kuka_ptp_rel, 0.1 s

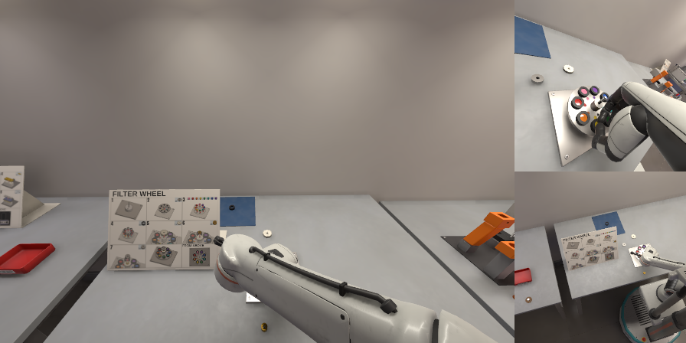R joints -44 -26 142 -64 84 84, 358 96 57, 1 0 -100, 66 -75 1, 0, tips 24 54 153, 27 75 155, 9 61 105, -14 57 94, -30 55 85. Torso joints 385. Base. Camera 29 153 630, 89 -2 -46, -3 -100 0

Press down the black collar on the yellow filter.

PTP_REL {A1 -0.11, A2 -0.11, A3 0.12, A4 0.00, A5 0.06, A6 0.06}
SET_thumb({thumb_x 0.7, thumb_y 1.1, thumb_z 0.1})
